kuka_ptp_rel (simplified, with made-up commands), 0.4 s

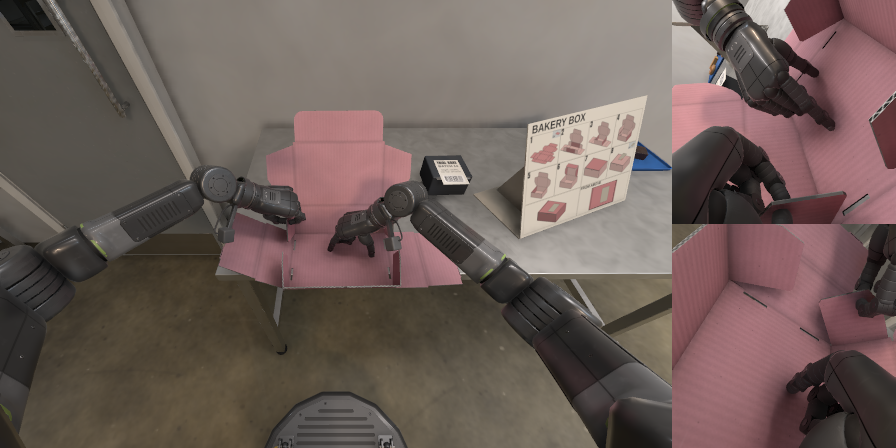R joints 47 22 -51 81 71 -69 -43, 485 -36 814, 1 1 -100, 16 99 1, 66, tips 15 -9 123, 15 99 125, 6 44 74, -10 41 66, -22 39 60. L joints 62 42 -71 87 92 -47 -59, 532 116 873, 31 -8 -95, -7 99 -11, 0, tips 15 -37 106, 19 -51 108, 6 -45 66, -10 -41 58, -21 -40 52. Torso joints 310. Base. Head 0 48. Camera 81 0 1397, 65 0 -76, 0 -100 0

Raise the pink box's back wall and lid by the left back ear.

R: PTP_REL {A1 0.01, A2 -0.02, A3 0.00, A4 -0.06, A5 0.01, A6 -0.01, A7 -0.03}
R: GRIP(51.2)
L: PTP_REL {A1 -2.17, A2 2.33, A3 -2.77, A4 6.73, A5 -10.29, A6 3.64, A7 8.15}
L: SET_ring({ring_x -0.5, ring_y -2.4, ring_z -1.9})
L: SET_little({little_x -0.4, little_y -1.0, little_z -0.9})
